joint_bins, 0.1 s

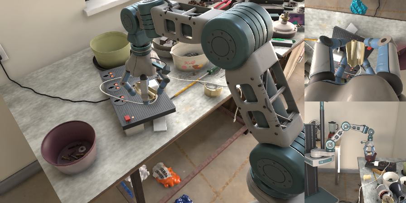R joints -37 -11 31 76 0 73 -49, 498 429 184, 0 0 -100, -11 99 0, 70, tips 0 -45 157, 46 0 157, 0 44 157, -44 0 157. Torso joints 530. Camera -88 326 721, 70 10 -70, 9 -99 -6

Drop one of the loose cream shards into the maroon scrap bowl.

121 127 134 118 128 132 136 107 128 128 128 128 128 128 128 128 128 128 128 128 128
